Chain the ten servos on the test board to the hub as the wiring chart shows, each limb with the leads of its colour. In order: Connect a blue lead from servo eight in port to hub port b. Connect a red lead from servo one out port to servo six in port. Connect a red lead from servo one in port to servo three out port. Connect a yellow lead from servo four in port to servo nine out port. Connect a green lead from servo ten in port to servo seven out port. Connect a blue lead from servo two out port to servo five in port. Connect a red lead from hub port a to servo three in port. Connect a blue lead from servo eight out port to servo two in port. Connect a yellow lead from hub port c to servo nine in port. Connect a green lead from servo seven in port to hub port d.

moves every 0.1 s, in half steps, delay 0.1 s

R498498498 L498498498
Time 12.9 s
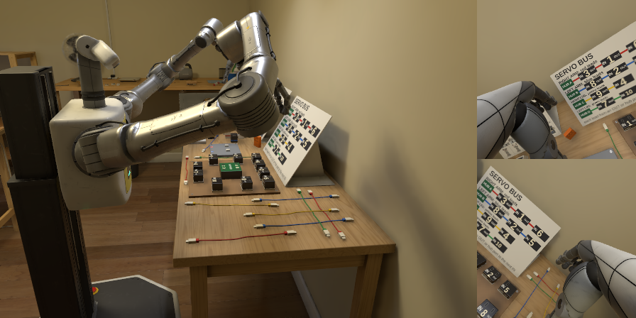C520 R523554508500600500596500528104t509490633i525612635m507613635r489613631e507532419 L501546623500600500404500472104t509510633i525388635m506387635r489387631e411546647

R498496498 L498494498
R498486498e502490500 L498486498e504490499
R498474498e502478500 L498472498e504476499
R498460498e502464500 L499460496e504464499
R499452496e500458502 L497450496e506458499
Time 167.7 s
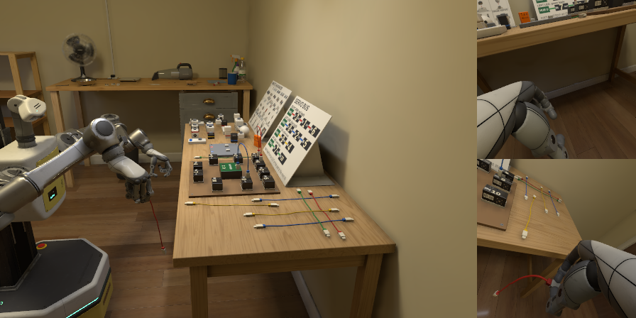C520 R428618479500600500591500458001t518539622i519562623m507549568r489546560e349601427 L406667637505591458401500487016t516472622i518426623m507453580r489457571e317621721

R498470500t502521491e504474501 L500470500e502474500
R498462500t502521491e504466501 L498464500e502468500
R498456500t502521491e502458500 L498458500e502460500
R498452500t502521491e502454502 L498452500e502454500
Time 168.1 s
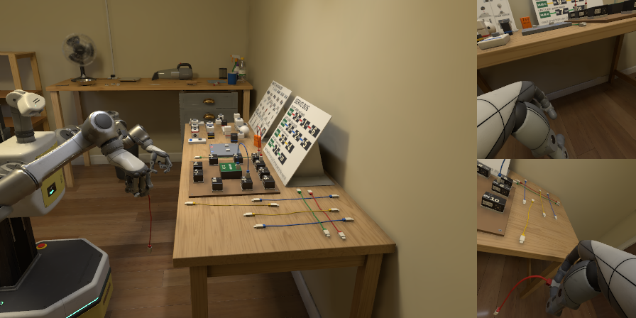C520 R428613478500600500591500458001t518539622i519562623m507549568r489546560e350597427 L406661637505591458401500487016t516472622i518426623m507453580r489457571e317616721

R498446500t502521491e506456503 L500444502e502452500
R498442500t502521491e508456503 L498442500e502450500
R498446500t502521491e506454503 L498446500e502452500
R498452500t502521491e504456503 L498452500e502456500
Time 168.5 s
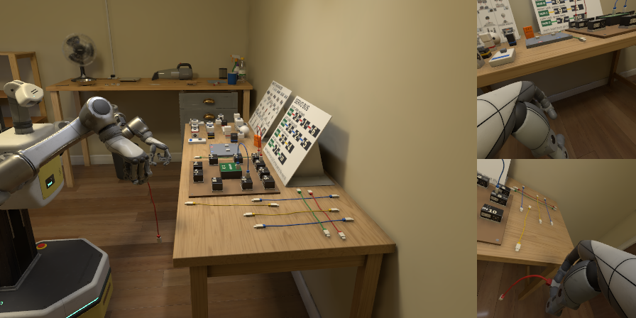C520 R428601478500600500591500458001t518539622i519562623m507549568r489546560e350585427 L406649637505591458401500487016t516472622i518426623m507453580r489457571e317604721

R498456500t502521491e504460503 L500456502e502460500
R498458500t502521491e504462501 L500458500e502462500
R498458500t502521491e504458501 L498456500e502460500
R498452502t502521491e504454501 L498452500e502454500
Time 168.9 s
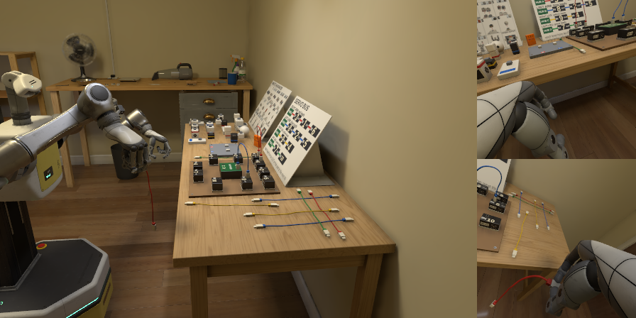C520 R428593478500600500591500458001t518539622i519562623m507549568r489546560e350578427 L406642637505591458401500487016t516472622i518426623m507453580r489457571e317597721

R498448500t502521491e504452503 L498450500e502452500
R498452500t502521491e504456503 L498452500e502456498
R498458500t502521491e504462503 L498456500e502462500
R498462500t502521491e504464501 L498462500e502464500
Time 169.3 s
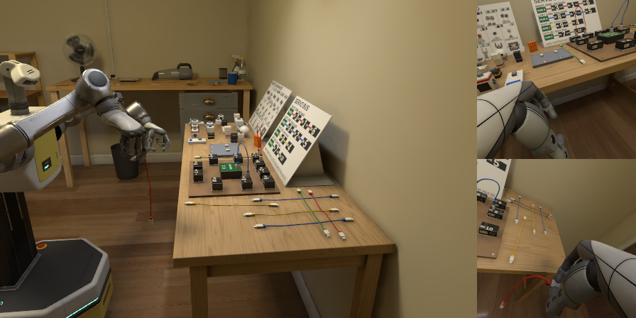C520 R428584478500600500591500458001t518539622i519562623m507549568r489546560e350569427 L406632637505591458401500487016t516472622i518426623m507453580r489457571e317588721

R498456500t502521491e504460501 L498458500e502460500
R498454500t502521491e504456501 L498456500e502458500
R498452502t502521491e504454503 L498452500e502456500
R498458502t502521491e504458503 L500456500e502460498
